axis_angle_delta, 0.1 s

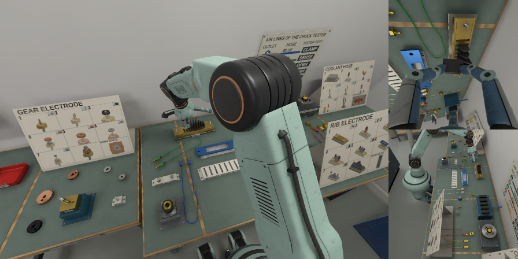R 574 35 144, 21 -28 -94, 82 -48 33, 91, tips 0 -25 146, 19 12 147, -98 57 127. Base. Camera 51 184 650, 66 -22 -72, -32 -95 0

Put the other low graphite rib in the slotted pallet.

position: 3.5 0.7 -0.4; rotation: -0.10 0.95 0.29 3.7; gripper: 7.6; thumb: 0.0 0.4 -0.1; index: -0.4 -0.5 -0.2
base: 0.0 0.0 0.0
